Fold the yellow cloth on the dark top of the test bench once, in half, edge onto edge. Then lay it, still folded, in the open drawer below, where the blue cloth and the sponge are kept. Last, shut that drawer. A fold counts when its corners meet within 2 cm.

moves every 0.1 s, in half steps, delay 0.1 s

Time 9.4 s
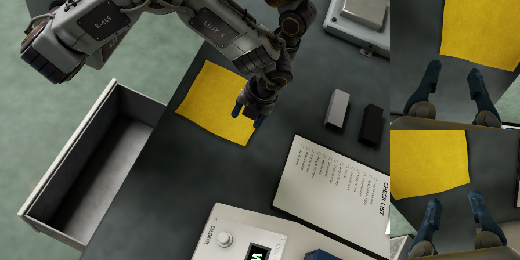C562 R554678351499600500590501456039e498591358 L571678386500600500411499545039e535593430

R519572490504502507500 L523572495504502507500
R517580492503500506500 L518582496504502507500
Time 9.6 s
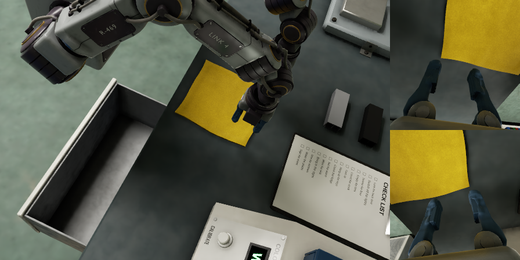C562 R556684350497600501589503455039e501594356 L573683386497600501411497545039e537596428

R513578493501500504500 L514580497
R507566496 L507566499
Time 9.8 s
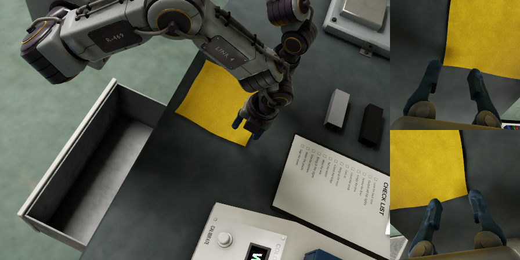C562 R557691350495600503589505455039e505599354 L575691385495600503411495545039e540601426

R503550500 L503550500
R500530500 L500528500500500500500
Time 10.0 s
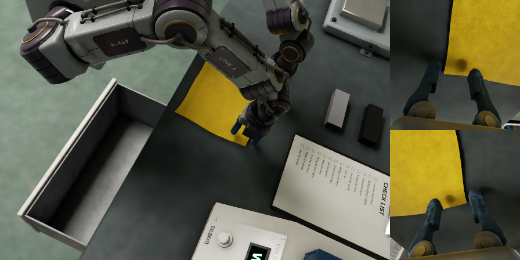C562 R558696349494600503589506455039e508604353 L576696385495600503411494545039e543605424

hold
hold
